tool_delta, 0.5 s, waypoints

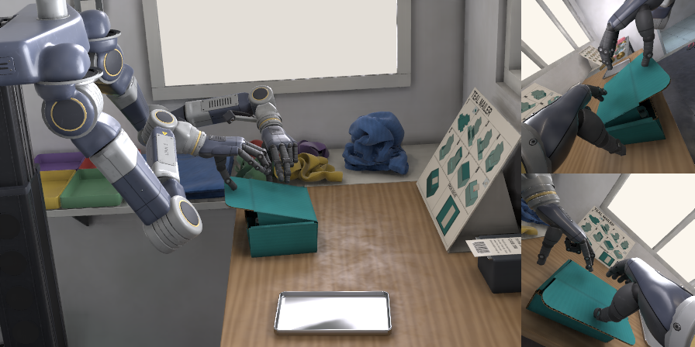R -69 656 1774, 44 90 2, 90 -44 5, 71, tips 15 5 125, 21 89 125, 4 93 125, -13 91 122, -27 89 109. L -5 707 1881, 2 93 -37, -31 36 88, 96, tips 15 11 123, 23 -113 121, 6 -106 126, -10 -40 66, -21 -39 59. Base. Camera 810, -2 34 94, 100 6 0

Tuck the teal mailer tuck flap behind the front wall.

R501472531495500500503t500496500i500501500m500498500r500500500l499503499 L465446507477497515500t500501500i500507503m500499500r500500500l500500500 B500501500
